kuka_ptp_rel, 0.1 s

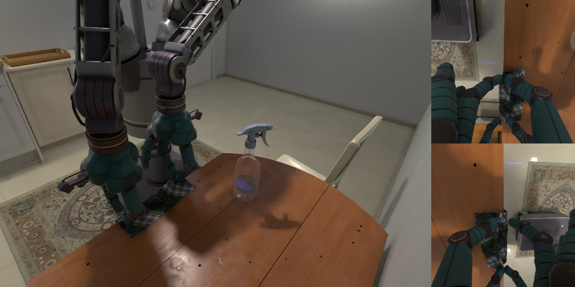R joints 4 50 -38 94 14 38 140, 604 -529 822, -9 0 -100, -100 -2 9, 27, tips 0 -29 232, 37 164 207, 0 27 235, -37 164 207. L joints -17 79 35 79 -64 61 -99, 595 -323 833, 0 0 -100, 100 3 0, 0, tips 0 18 232, 37 -138 227, 0 -10 235, -37 -124 232. Torso joints 121. Camera 1115 -720 1354, -56 64 -53, 74 67 2

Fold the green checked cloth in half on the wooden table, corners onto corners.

R: GRIP(32.9)
R: SET_thumb({thumb_x 0.0, thumb_y -4.3, thumb_z 1.0})
R: SET_middle({middle_x 0.0, middle_y 2.6, middle_z -0.1})
